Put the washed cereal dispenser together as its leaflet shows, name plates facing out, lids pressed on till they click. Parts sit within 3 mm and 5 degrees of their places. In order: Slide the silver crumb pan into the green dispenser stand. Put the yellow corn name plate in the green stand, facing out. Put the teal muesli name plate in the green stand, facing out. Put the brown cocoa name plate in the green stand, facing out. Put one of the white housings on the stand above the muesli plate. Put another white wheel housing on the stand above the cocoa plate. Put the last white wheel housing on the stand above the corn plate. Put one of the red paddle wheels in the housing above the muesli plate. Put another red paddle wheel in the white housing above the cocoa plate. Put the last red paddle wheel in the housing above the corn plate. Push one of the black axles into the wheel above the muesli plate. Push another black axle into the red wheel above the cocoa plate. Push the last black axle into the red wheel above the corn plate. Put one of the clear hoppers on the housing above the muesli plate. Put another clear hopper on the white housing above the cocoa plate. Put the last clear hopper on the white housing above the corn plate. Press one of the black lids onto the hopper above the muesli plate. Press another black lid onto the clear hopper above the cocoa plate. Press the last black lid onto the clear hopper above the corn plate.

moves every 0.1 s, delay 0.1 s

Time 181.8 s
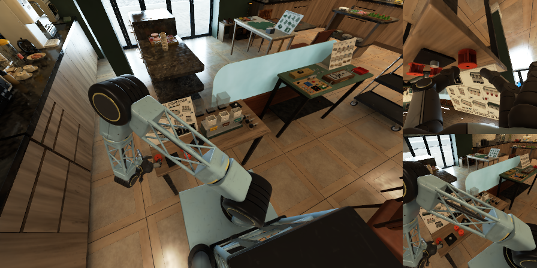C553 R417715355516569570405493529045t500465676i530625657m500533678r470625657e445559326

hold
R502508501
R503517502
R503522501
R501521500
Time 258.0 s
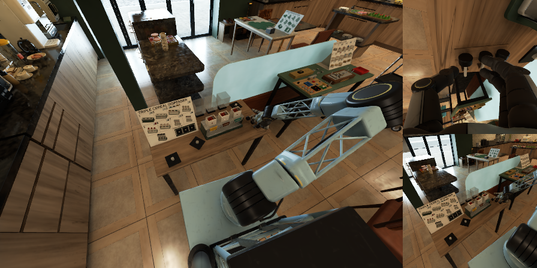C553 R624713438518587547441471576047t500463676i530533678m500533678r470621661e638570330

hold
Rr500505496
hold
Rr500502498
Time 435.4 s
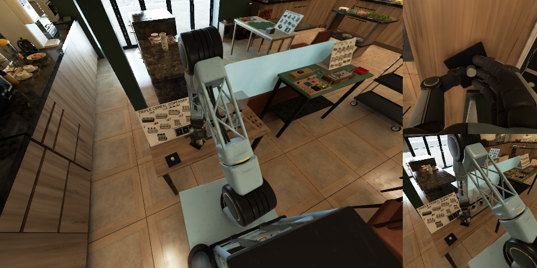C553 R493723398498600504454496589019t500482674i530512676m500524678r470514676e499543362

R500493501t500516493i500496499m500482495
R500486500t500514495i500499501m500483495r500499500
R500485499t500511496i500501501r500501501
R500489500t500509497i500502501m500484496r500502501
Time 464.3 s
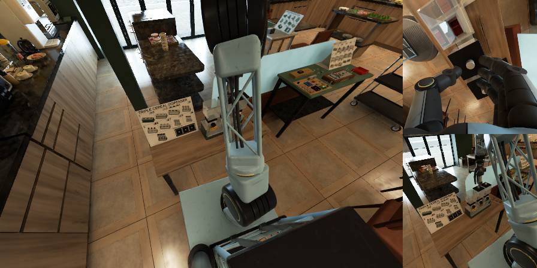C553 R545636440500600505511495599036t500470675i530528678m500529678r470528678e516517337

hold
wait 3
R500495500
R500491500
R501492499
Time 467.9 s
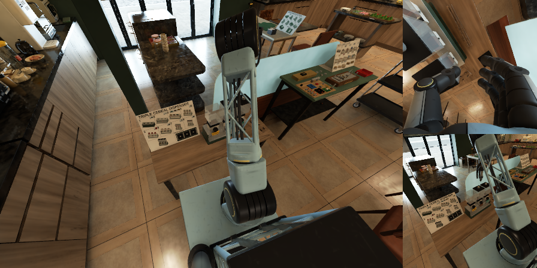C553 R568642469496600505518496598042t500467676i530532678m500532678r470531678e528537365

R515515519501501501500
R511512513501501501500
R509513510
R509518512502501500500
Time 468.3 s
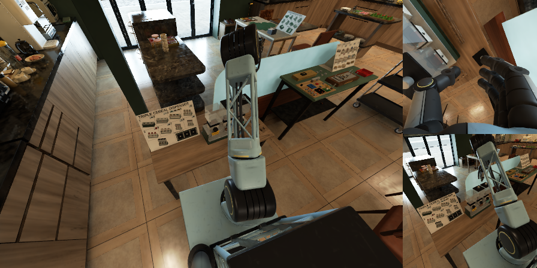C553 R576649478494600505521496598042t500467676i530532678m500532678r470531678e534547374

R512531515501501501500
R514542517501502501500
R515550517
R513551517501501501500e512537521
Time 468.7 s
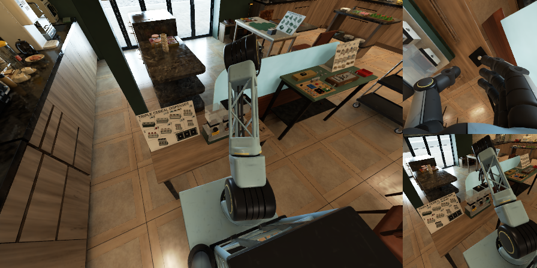C553 R581661484493600506522495597042t500467676i530532678m500532678r470531678e539556380

R514551517501501501500
R514552517501502501500
R514551516
R513549516
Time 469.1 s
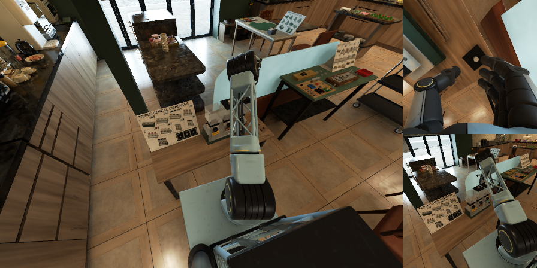C553 R586683491492599506524496597042t500467676i530532678m500532678r470531678e545574389

R511542514501501501500
R509534511
R507522508502501500500
R504514505
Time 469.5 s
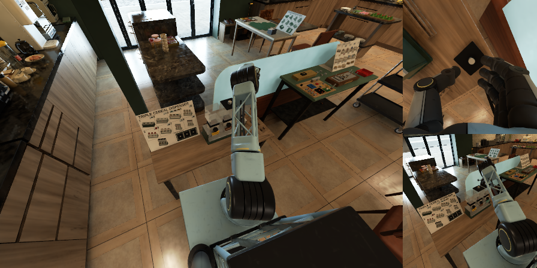C553 R591701497491599506526496597042t500467676i530532678m500532678r470531678e552590395

R502507502
hold
hold
hold
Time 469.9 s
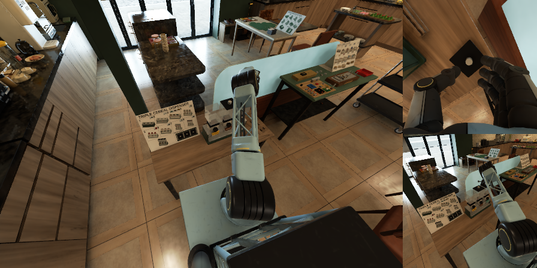C553 R592705498491599508526495596042t500467676i530532678m500532678r470531678e554594395

hold
hold
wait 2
Re507497499
Re513495498
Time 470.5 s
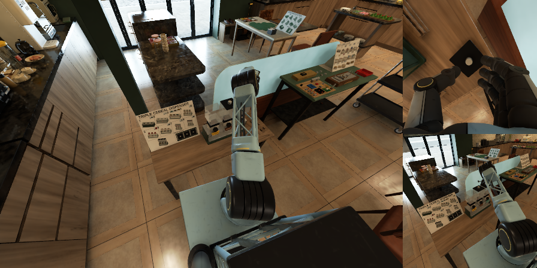C553 R592705498491599508526495596042t500467676i530532678m500532678r470531678e554593395

Re515494497
Re514495497
R499499500e514495496
Re515496497
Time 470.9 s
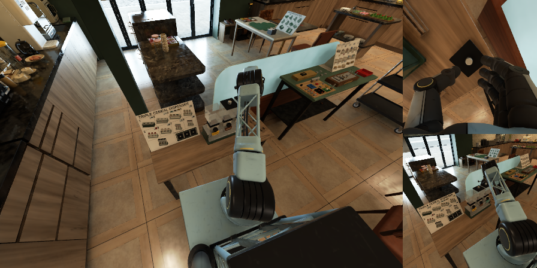C553 R592705498492599508526495596042t500467676i530532678m500532678r470531678e559591394

Re515496496
hold
R500500500
hold
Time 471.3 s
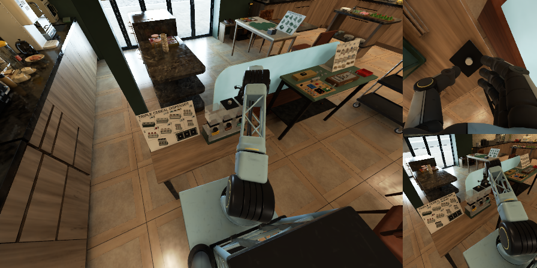C553 R592705498492599508526495596042t500467676i530532678m500532678r470531678e564590393

hold
hold
R499509500
R498519500
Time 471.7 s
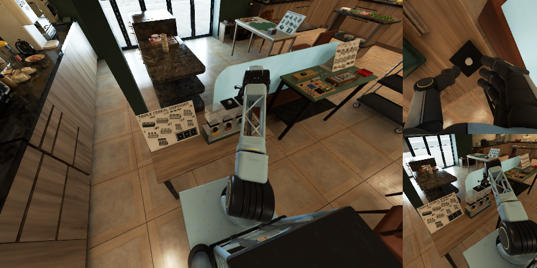C553 R592705499492599508526495596042t500467676i530532678m500532678r470531678e564590393

R498528500
R498530500
R498529499
R499524499
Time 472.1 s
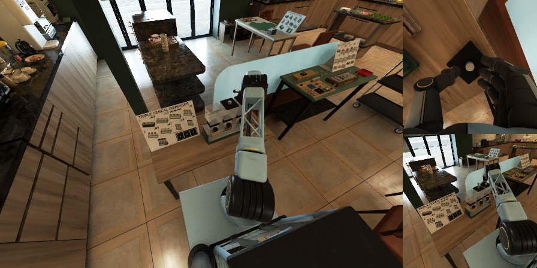C553 R591716498491599507526495596042t500467676i530532678m500532678r470531678e565596394

R500516500
R500510500
hold
hold
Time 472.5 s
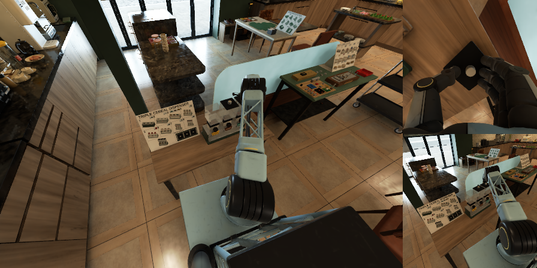C553 R591722499492599508526495596042t500467676i530532678m500532678r470531678e565601395

R500503500t500501500i500498500m500498500r500497500
Rt500505500i500494500m500494500r500494500
Rt500508500i500491500m500491500r500491500
Rt500512500i500489500m500489500r500488500
R499503499500500501500t500512500i500489500m500489500r500487500
Rt500505500i500495500m500494500r500493499
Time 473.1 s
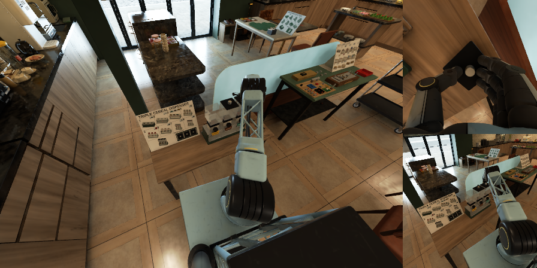C553 R591722499492599508526494596028t500473676i530524678m500524678r470526679e565601395

Rt500499500i500496500m500499500r500493500
R500503499t500508497i500497499m500494498r500495498
R500496499t500516494i500493497m500490496r500492497
R499489499t500522491i500491496m500487495r500490496
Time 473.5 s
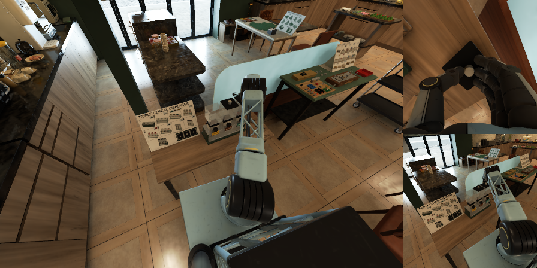C553 R591722499492599508526494597021t500476676i530517678m500520679r470520679e565601395

R500484500t500519492r500492497
R500487499t500516493m500483494
Rt500513495m500481494
R500498500t500511496i500500501
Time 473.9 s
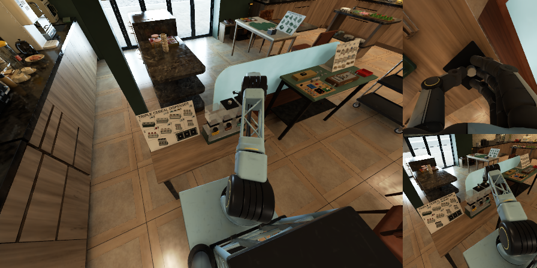C553 R591717498491599508526495596018t500483674i530509674m500523679r470510675e565598395

Rr500500501
Rt500510496m500482494r500501501
Ri500501500m500484495
Rt500508497i500501500m500486496r500501500
Rr500502501
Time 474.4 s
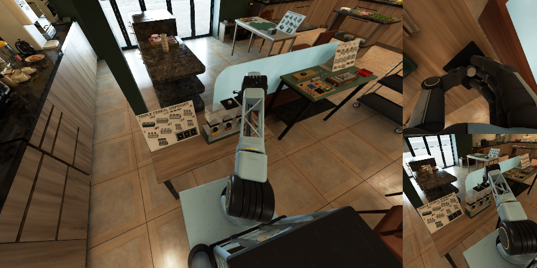C553 R591717498491599508526495596018t500482675i530509675m500523679r470510675e565598394

Rt500507498i500502501m500484495
hold
Rt500507498
R499498499t500506497m500486495r500501500
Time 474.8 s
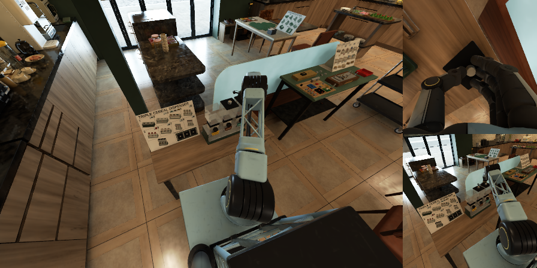C553 R591717498491599508526495596018t500481675i530511676m500522679r470512676e565598394

R497489496t500506498i500501500m500488496
R495477493r500502500
R492463489m500487496r500501500
R490454486
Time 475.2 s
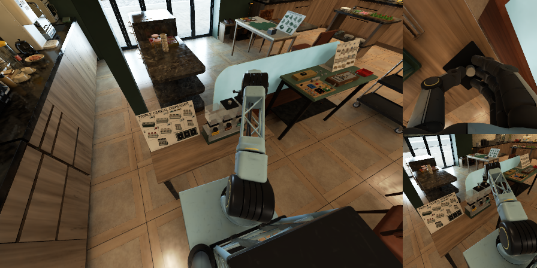C553 R590713497491599508526495596019t500480676i530511676m500522679r470513676e564592393

R488449484t500508497m500486495r500499500
R488448483500501499500i500499500
R488448483
R488447484
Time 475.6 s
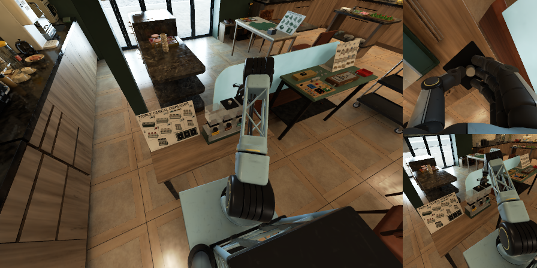C553 R586693491492599509527494596018t500480676i530512676m500522679r470513676e559571387

R489448484
R489448484
R488448483
R489448484499501500500
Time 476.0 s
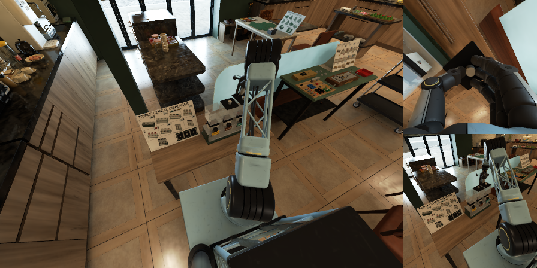C553 R581671484492599509527493596018t500480676i530511676m500522679r470512676e555553377

R489449484
R489452485
R490459487499500499500
R492469489t500507497i500501500r500501500
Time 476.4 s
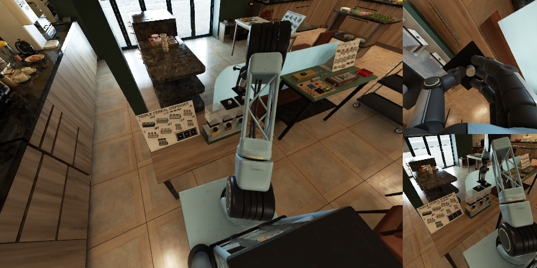C553 R576650477492599509528493596018t500480676i530511676m500522679r470512676e551540367

R493480491499500500500
R494487491
R491489486500501500500
R486487480t500509497i500499500m500486495r500499500
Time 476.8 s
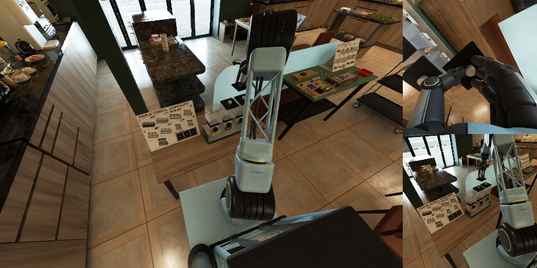C553 R573640472493599509528493596018t500480675i530512676m500521679r470513676e548533362

R479484470500501499500t500510497m500485495r500498500
R473484462
R470485457499501499500
R470487455499501499500t500509497m500486495
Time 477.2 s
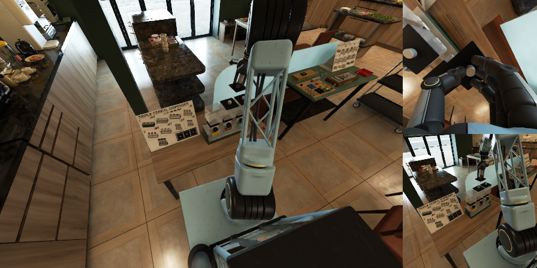C553 R565635461494599510529493595018t500480676i530511676m500521679r470512676e543523350

R470491456500502499500t500508497m500487496r500501500
R469495455t500507498i500501500
R468497454499501500500m500488496
R468499455499501499500t500506498m500487495r500501500
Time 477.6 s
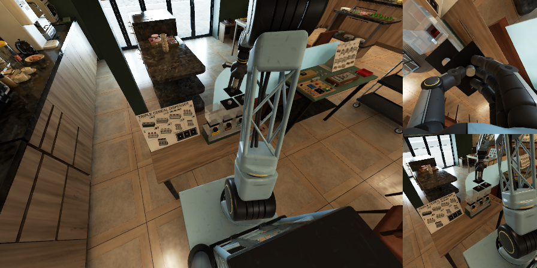C553 R552631442495599511531491595018t500480676i530511676m500522679r470512676e537512332

R469502456499501499500m500486495
R470504458499501499500
R475507464499501500500
R480510471500501500500
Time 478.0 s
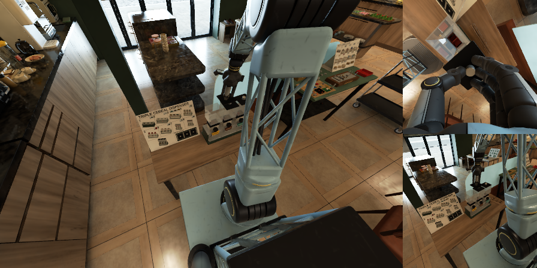C553 R539631423497599510533491594019t500480676i530512676m500521679r470513676e534505316

R487509480
R492506488
R496502495
hold
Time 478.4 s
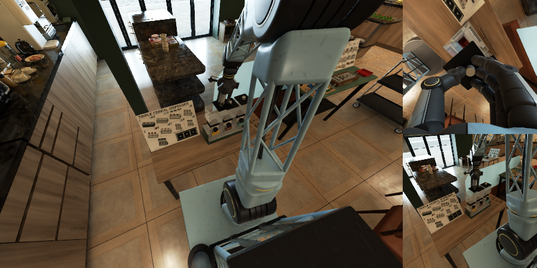C553 R533635414497599511534491594019t500480676i530512676m500521679r470513676e534503310

R500500500
hold
hold
hold
